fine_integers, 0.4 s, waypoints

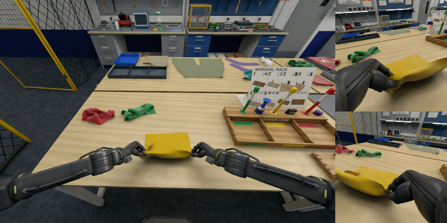R 397 -122 84, 1 57 -82, 100 -2 0, 0, tips 13 37 104, 18 46 105, 3 45 104, -11 40 102, -23 42 92. L 400 110 86, -1 -57 -82, -100 2 0, 0, tips 13 -36 105, 19 -43 106, 2 -42 105, -11 -39 103, -23 -40 92. Base. Head 0 45. Camera 133 0 636, 71 0 -71, 0 -100 0
39740,-12207,8436,-18915,-18595,-5898,0,1254,3686,10367,1782,4582,10521,326,4469,10413,-1056,3989,10232,-2318,4162,9197,40024,10998,8648,18549,-18900,5845,0,1273,-3610,10497,1867,-4310,10552,242,-4186,10540,-1076,-3861,10256,-2277,-4008,9217,0,0,0,-7,7855

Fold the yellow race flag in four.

39340,-12207,7836,-18871,-18479,-5944,0,1388,4588,10038,1727,3921,10288,357,4364,10380,-1056,4032,10234,-2308,4208,9197,39624,10998,8048,18491,-18846,5901,0,1412,-5006,9967,1704,-3394,10164,318,-3779,10336,-1076,-3856,10256,-2269,-4006,9216,0,47,1,-5,7855
